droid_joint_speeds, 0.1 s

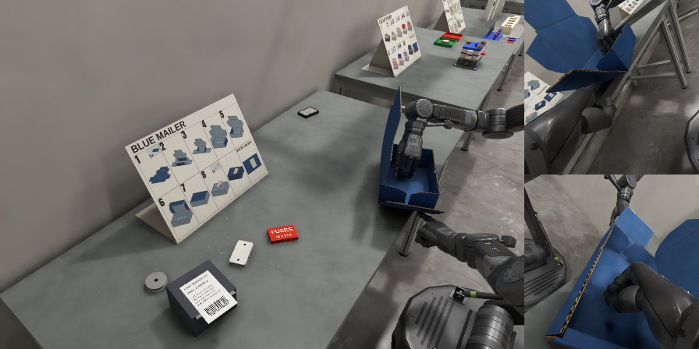R joints 43 28 -45 93 85 -84 -64, 409 -66 799, -3 9 -100, -30 95 10, 0, tips 14 41 124, 21 50 126, 4 50 125, -13 51 122, -28 89 109. L joints 56 84 -116 139 -38 -30 91, 248 203 771, 21 -17 -96, -75 61 -27, 0, tips 32 -78 95, 26 -146 94, 5 -40 64, -9 -38 59, -22 -38 55. Torso joints 268. Base. Camera 198 1049 1550, 48 -64 -60, -79 -61 1

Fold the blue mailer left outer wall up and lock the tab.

[0.00, 0.00, 0.00, 0.00, 0.00, 0.00, 0.00, 1.00, 0.000, 0.000, 0.000, 0.000, 0.000, 0.000, 0.000, 0.000, 0.000, 0.000, 0.000, 0.000, 0.003, -0.016, 0.001, 0.14, 0.04, 0.01, 0.05, 0.40, 0.10, -0.33, 0.99, 0.000, 0.000, 0.000, 0.000, 0.000, 0.000, 0.000, 0.000, 0.000, 0.000, 0.000, 0.000, 0.000, 0.000, 0.000, 0.000, 0.000, 0.000, 0.00]
